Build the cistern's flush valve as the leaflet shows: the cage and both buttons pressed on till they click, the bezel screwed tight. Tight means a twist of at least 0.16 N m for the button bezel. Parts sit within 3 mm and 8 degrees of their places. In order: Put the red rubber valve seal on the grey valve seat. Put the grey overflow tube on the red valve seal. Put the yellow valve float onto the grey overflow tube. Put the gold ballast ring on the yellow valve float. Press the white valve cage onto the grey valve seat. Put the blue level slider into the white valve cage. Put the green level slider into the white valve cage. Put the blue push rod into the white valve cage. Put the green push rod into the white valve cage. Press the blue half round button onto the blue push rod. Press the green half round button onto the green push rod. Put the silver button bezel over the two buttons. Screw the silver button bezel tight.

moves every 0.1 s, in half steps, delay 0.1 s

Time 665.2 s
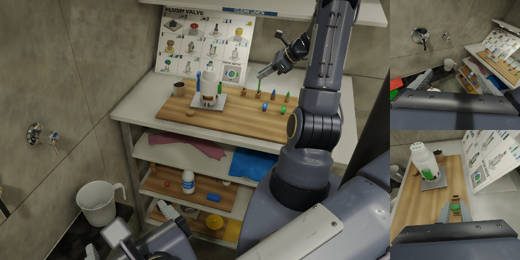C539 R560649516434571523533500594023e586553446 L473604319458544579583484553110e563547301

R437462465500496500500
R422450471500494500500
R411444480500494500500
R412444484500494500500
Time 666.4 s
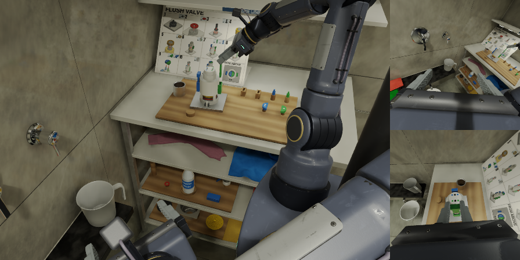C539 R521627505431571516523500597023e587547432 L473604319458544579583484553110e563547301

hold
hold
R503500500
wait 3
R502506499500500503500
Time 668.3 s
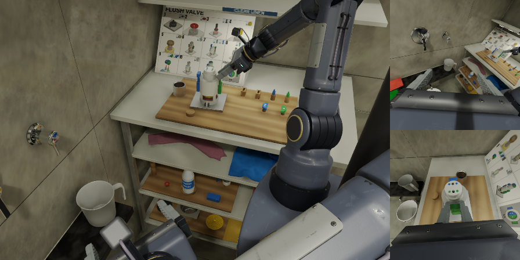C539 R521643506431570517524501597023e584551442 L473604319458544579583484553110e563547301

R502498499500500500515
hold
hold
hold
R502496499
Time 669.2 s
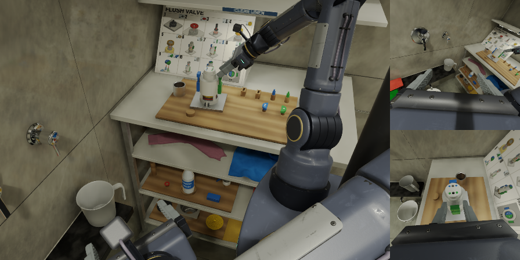C539 R523637506431570518525501597038e586548436 L473604319458544579583484553110e563547301

R592510508500520500500
R595528508500522500500
R593538509500522500500
R593540509500522500500
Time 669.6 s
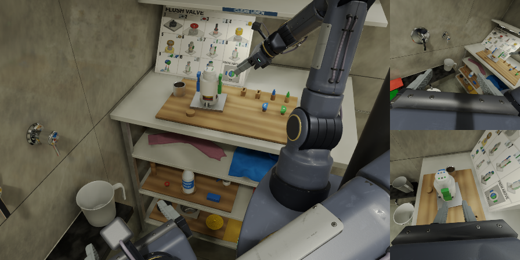C539 R542640507434570528540501592030e587548433 L473604319458544580583484553110e563547301

R595542508499522498500
R595542508499522498500
R596542509502522499500
R592542508502520499500
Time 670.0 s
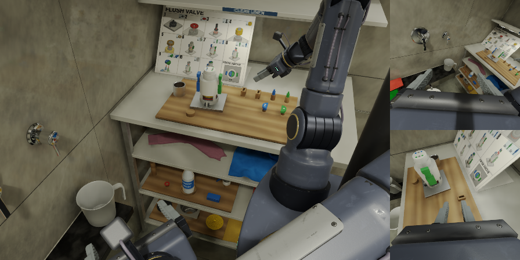C539 R562649510440570538554501584030e586549438 L473604319458544580583484553110e563547301

R573540507499516498500
R555536506499512498500
R530522502500508500500
hold
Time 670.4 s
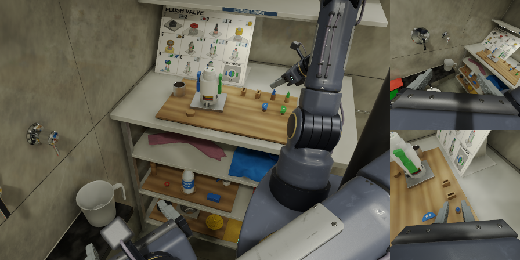C539 R577658511445571544563501578030e587553445 L473604319458544580583484553110e563547301

hold
hold
hold
hold
R497498500
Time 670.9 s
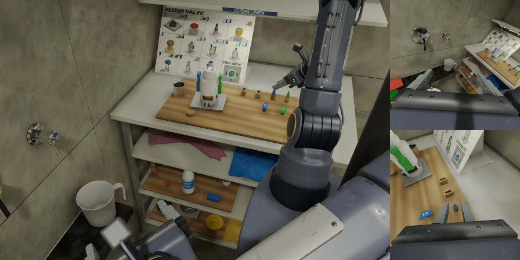C539 R577658511445570545564501577030e587553445 L473604319458544579583484553110e563547301

hold
hold
hold
R494514502
R491528505500498497500
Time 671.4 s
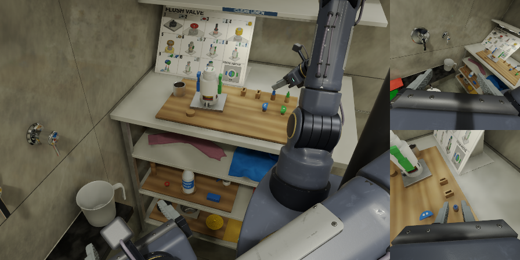C539 R577658511445570545564500577030e587553446 L473604319458544579583484553110e563547301

R491536505e508516527
R494532505
R498518501
hold
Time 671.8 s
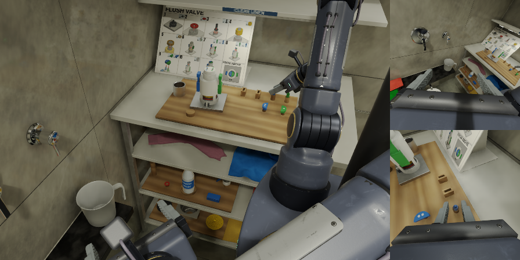C539 R575665512445571544563500578030e588556451 L473604319458544579583484553110e563547301

hold
R502498499500500500470
hold
hold
hold
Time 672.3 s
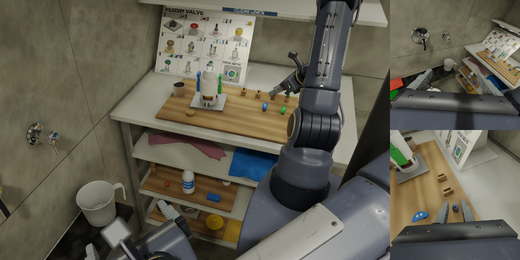C539 R575665512445571544563500578030e588556451 L473604319458544579583484553110e563547301

hold
hold
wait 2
R499498498
R499488498
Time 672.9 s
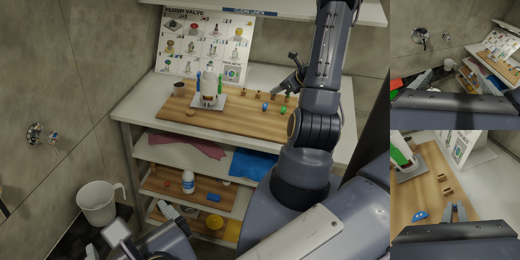C539 R575665512445571544563500578010e588556451 L473604319458544579583484553110e563547301

R499476498
R500468500
R499464498
R486448498500498500500
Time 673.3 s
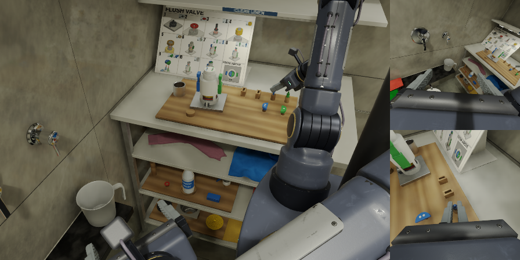C539 R575660512446571545563500578010e588553446 L473604319458544579583484553110e563547301

R469434496500494500500
R445434494500490500500
R425440495501486502500
R411448496501482502500
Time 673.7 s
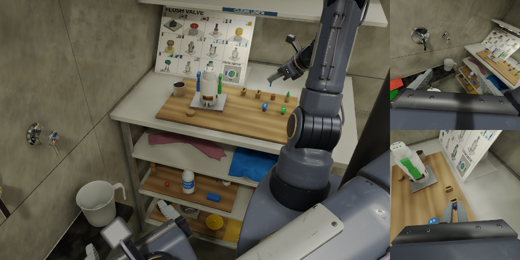C539 R566647512443571542559500581010e587548434 L473604319458544579583484553110e563547301

R402452495500480500500
R402458495500482500500
R400456494500482500500
R403458492500480500500
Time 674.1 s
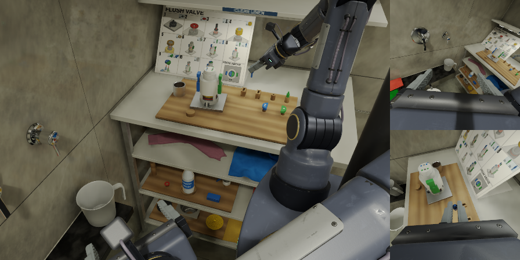C539 R545637511438571533547500588010e587547430 L473604319458544579583484553110e563547301

R403458492500480500500
R400458491500480503500
R401458493500482503500
R410466494500482500500
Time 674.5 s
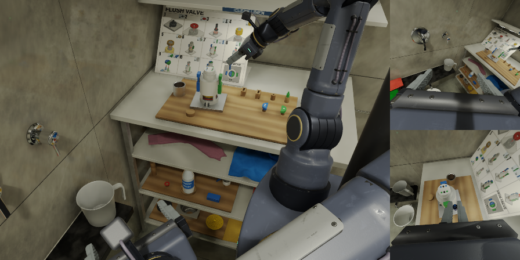C539 R524629509434571524534500594010e587548433 L473604319458544579583484553110e563547301

R417476494500484500500
R441498495500488500500
R465512497
R486512498501498502500
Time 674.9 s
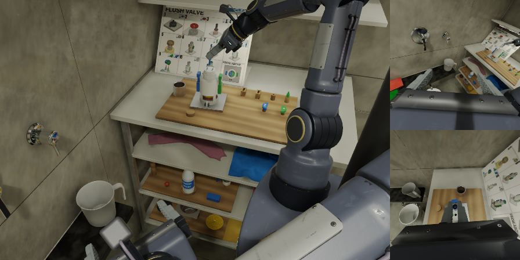C539 R509626508432571517524500597010e585549439 L473604319458544579583484553110e563547301

R496504498501498502500
hold
hold
hold
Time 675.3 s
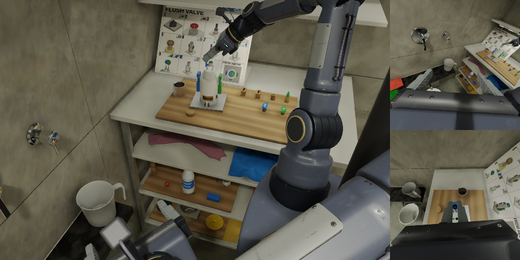C539 R507627508431571516523500597010e584550440 L473604319458544579583484553110e563547301

hold
R502498499
R503498498
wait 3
R503502500
R503508500
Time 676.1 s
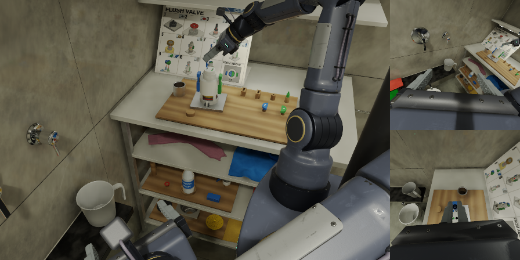C539 R508627508431571516523500597010e585550439 L473604319458544579583484553110e563547301

R503516500
R502524499
R502530499
R502528499
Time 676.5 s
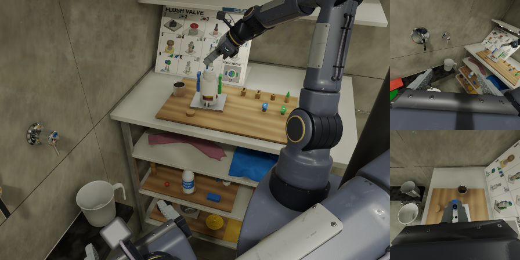C539 R508632508431571516523500597010e584551442 L473604319458544579583484553110e563547301

R502516499
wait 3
R502498499500500500516
hold
hold
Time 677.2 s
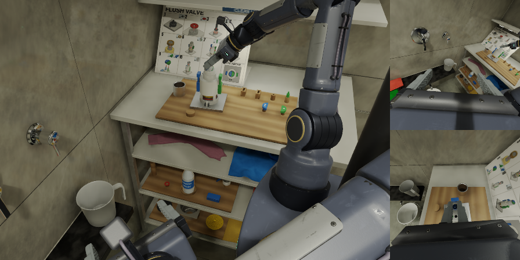C539 R508634508431571516523500597010e583551443 L473604319458544579583484553110e563547301

hold
hold
hold
R504486499
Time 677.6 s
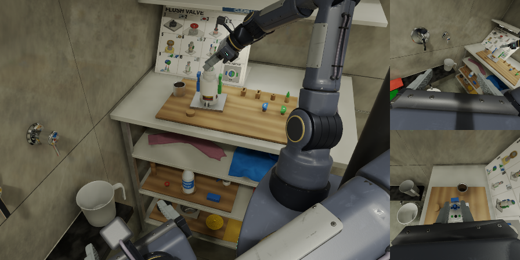C539 R508634508431571516523500597026e583551443 L473604319458544579583484553110e563547301

R513466497500502500500
R536466497500508500500
R569488497500516500500
R592514498500520500504
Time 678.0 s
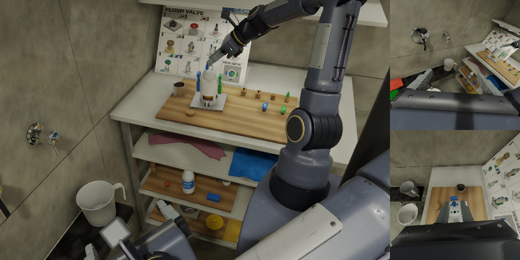C539 R516630508433571520529500596026e586548436 L473604319458544579583484553110e563547301

R599528497500522500500
R599532497500522500500
R597534498500522500500
R600536499500522500500
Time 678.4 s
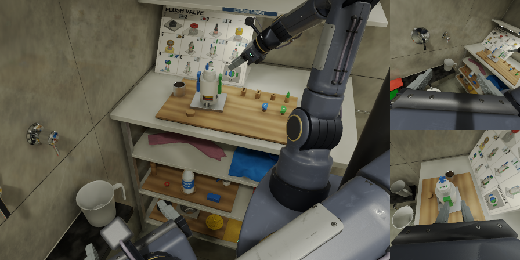C539 R537636508437571531544500590030e588547429 L473604319458544579583484553110e563547301

R602536497499522498500
R598534495499522498500
R600536496500522500500
R597534498500520500500
